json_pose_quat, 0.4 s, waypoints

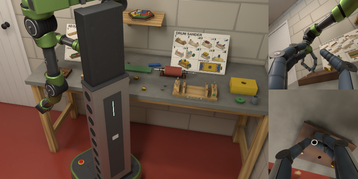R 613 33 55, -2 -6 -100, -34 -94 6, 8, tips 0 -14 146, 12 11 148, -12 13 147. L 390 107 91, 58 -47 66, -32 -88 -35, 30, tips 0 24 145, 12 -23 147, -12 -23 147. Base. Camera -1166 622 1102, 63 -50 -59, -62 -78 -1
{"right": {"position": [0.613, 0.033, 0.055], "rotation": [0.031, 0.985, -0.172, -0.005], "gripper": 0.008, "thumb": [0.000, -0.014, 0.146], "index": [0.012, 0.011, 0.148], "middle": [-0.012, 0.013, 0.147]}, "left": {"position": [0.390, 0.107, 0.091], "rotation": [0.091, 0.344, -0.226, 0.907], "gripper": 0.030, "thumb": [0.000, 0.024, 0.145], "index": [0.012, -0.023, 0.147], "middle": [-0.012, -0.023, 0.147]}, "base": [0.000, 0.000, 0.000]}

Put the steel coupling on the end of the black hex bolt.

{"right": {"position": [0.610, 0.034, 0.074], "rotation": [0.029, 0.985, -0.172, -0.011], "gripper": 0.000, "thumb": [0.000, -0.011, 0.144], "index": [0.012, 0.006, 0.146], "middle": [-0.012, 0.007, 0.146]}, "left": {"position": [0.394, 0.104, 0.094], "index": [0.012, -0.024, 0.146], "middle": [-0.012, -0.024, 0.146]}}
